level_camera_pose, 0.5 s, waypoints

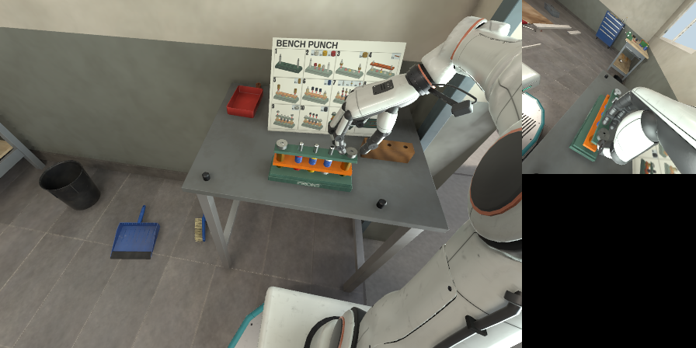R 245 454 460, 0 100 1, -98 0 19, 33, tips 22 39 177, 33 94 178, 9 94 178, -14 57 94, -30 56 85. Base. Camera 597, 0 78 63, 100 0 0
R561613365500600501402500519033t500500500i500500500m500500500r500500500l500500500 B500500500

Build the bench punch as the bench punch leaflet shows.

R562616365500600500402500519033i501500501m500501500
